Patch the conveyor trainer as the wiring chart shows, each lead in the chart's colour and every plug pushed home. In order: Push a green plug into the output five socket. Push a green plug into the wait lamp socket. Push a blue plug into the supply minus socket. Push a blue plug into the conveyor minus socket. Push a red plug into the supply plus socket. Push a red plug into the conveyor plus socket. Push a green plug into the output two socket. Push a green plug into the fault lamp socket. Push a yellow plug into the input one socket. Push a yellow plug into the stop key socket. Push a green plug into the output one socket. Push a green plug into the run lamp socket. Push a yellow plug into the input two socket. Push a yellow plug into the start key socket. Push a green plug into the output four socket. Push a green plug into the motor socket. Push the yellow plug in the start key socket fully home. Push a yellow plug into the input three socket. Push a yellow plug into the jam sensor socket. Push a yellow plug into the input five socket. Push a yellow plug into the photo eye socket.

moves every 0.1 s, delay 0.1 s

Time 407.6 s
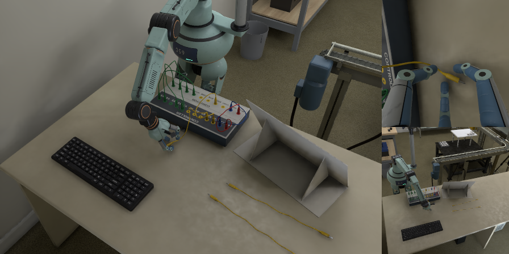C546 R478784503544588518418547468038t500473647i524513646m476512647e475685562

R496484498m501506501
R494472497i499499500m500498500
R495470498499498501500i498495499m500494499
R498476499499494502500i498494499m500494499
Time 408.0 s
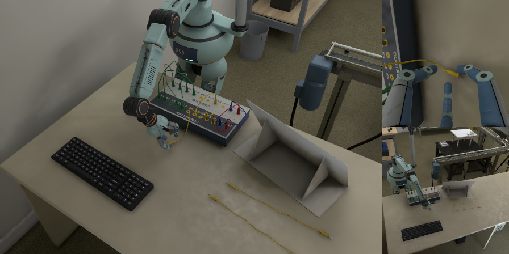C546 R476777502544588517418547468043t500473647i525520648m477520648e474680563

R502484500498488503500m500496499
R503489500497481506500i499497499
R502490500495476508500
R502492501494474507500
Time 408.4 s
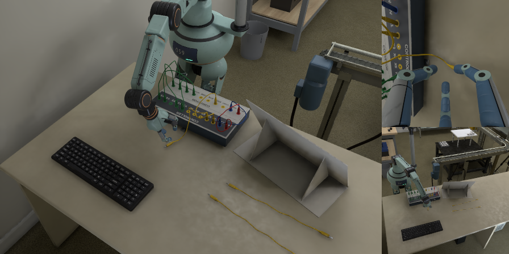C546 R476768502533592522424539448038t500473647i523514647m477514647e479671562

R502492501494473507500
R503493501494474506500
R503494502493474505500
R503494502493474504500
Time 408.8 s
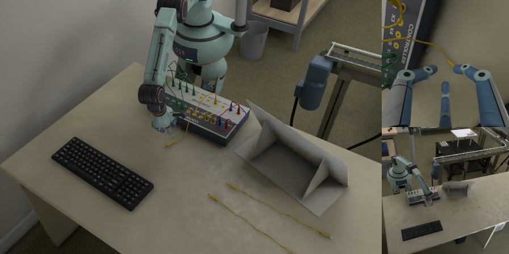C546 R477765502517596523444528422037t500473647i523513647m477514647e483664562

R503494502493473503500
R503495502493473502500
R502496503494478502500
R501498502497489501500
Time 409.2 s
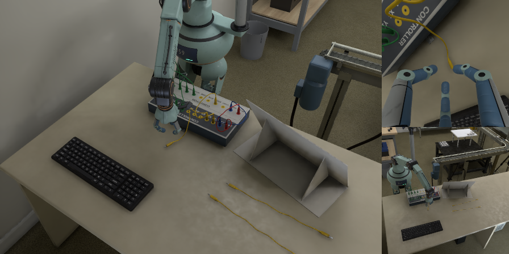C546 R477763503504599516479517404037t500473647i523513647m477514647e488655564

R501500500
hold
hold
R502498501498489500500
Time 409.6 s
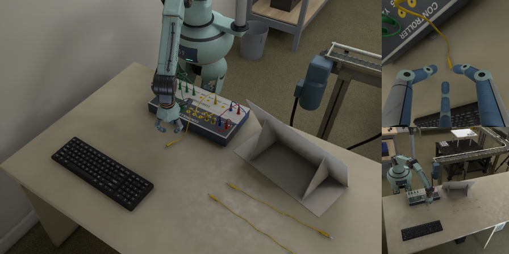C546 R478763503502599514488514402037t500473647i523513647m477514647e489652565

R503497503497478500500
R504497503496473500500
R504499503497473500500
R504500503498472500500
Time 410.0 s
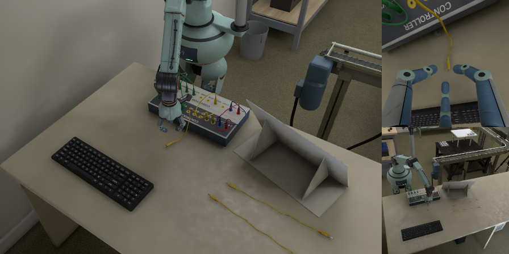C546 R479762504499599510515510402037t500473647i523513647m477514647e490648566

R505500503499472500500
R505500502500472500500
R505501503501472501500
R504502503503473502500
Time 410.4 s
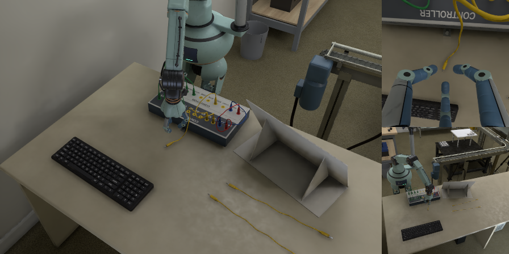C546 R481762505495600507554509416037t500473647i523513647m477514647e492645567

R504502502503473503500
R505503502503473504500
R506503502503472505500
R505503502503473507500
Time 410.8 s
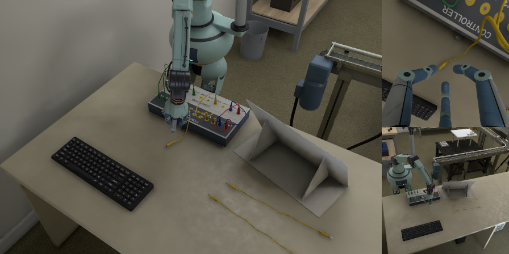C546 R482763506487599508583515445037t500473647i523513647m477514647e495645567

R505503502503474508500
R505504503503474509500
R505504502502474510500
R505505502500475511500
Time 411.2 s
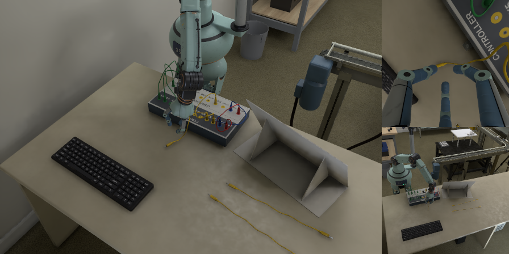C546 R484764507473596504595527483037t500473647i523513647m477514647e501644567

R504505502499476511500
R504506503498476512500
R503507503497477512500
R503507502497478510500
